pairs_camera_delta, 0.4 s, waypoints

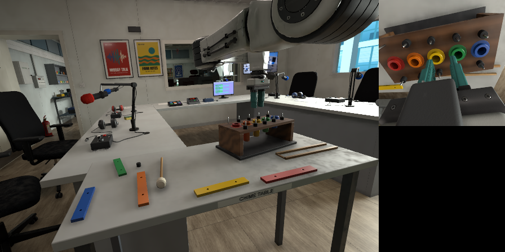R 323 -101 869, 6 97 25, 90 -16 41, 32. Base. Camera 340, -6 -97 -25

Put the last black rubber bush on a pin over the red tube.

position x=-147 y=+36 z=-39 rotation rx=+0.1 ry=-0.1 rz=+0.0 | base forward=+0 left=+0 turn_left=+0.0
